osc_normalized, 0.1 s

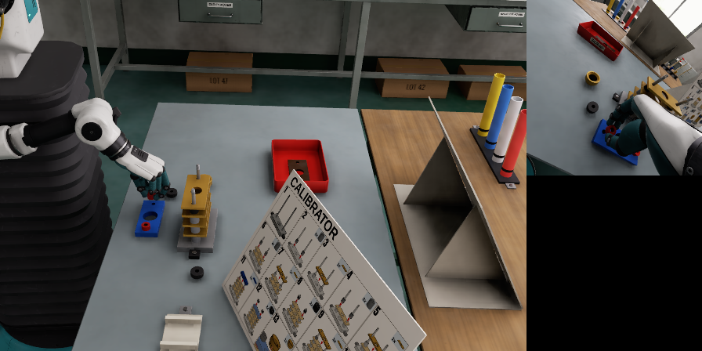R 338 -253 850, 0 1 -100, 99 -10 0, 12, tips 15 32 124, 24 58 125, 6 60 125, -10 40 64, -21 39 58. Base. Camera 498 -1347 1683, 8 81 -58, 100 -8 3

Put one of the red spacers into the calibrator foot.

[0.009, -0.008, 0.076, 0.000, 0.000, 0.000, 1.00, 0.000, 0.000, 0.000, 0.000, 0.000, 0.000, 0.000, 0.000, 0.000, 0.000, 0.000, -0.011, 0.003, 0.000, -0.007, 0.000, 0.000, 0.000]
